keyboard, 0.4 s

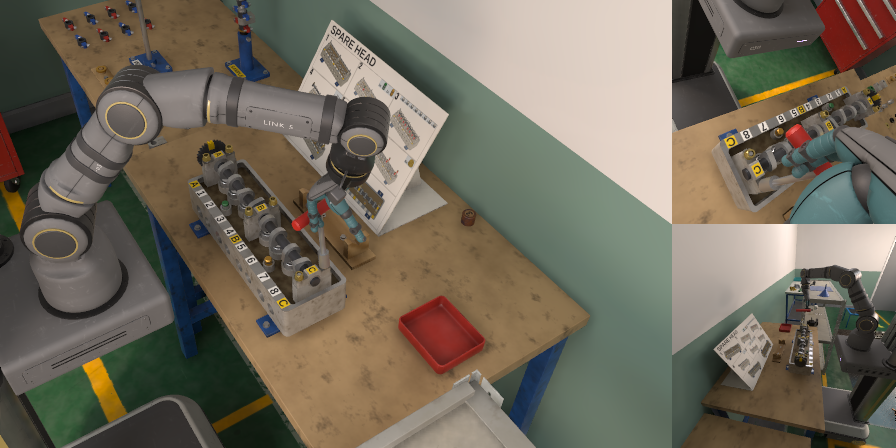R 15 803 771, 27 94 -21, -73 35 59, 81, tips 13 -9 104, 18 86 105, 3 86 106. Base. Camera 1101, 1 72 70, 100 -2 0

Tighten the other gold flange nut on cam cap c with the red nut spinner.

> d8 f1 w52 q5
